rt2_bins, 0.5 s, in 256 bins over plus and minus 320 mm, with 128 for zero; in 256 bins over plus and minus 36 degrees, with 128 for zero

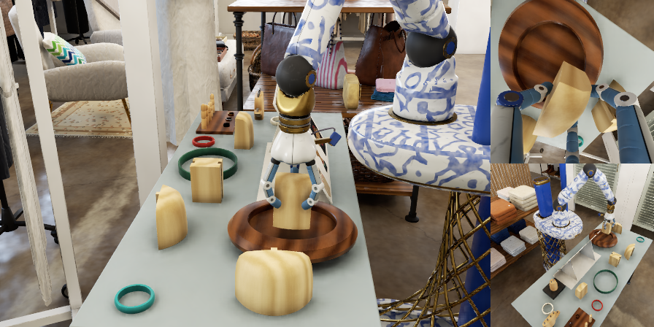R 312 352 143, 0 0 -100, -12 99 0, 55, tips 0 -41 147, 27 16 146, -28 17 146. Base. Camera 154 1281 631, 24 -88 -40, -97 -26 -1

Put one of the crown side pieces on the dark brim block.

0 128 128 123 128 128 128 184 128 128 128 128 128 128 128 128 128 128 128 128
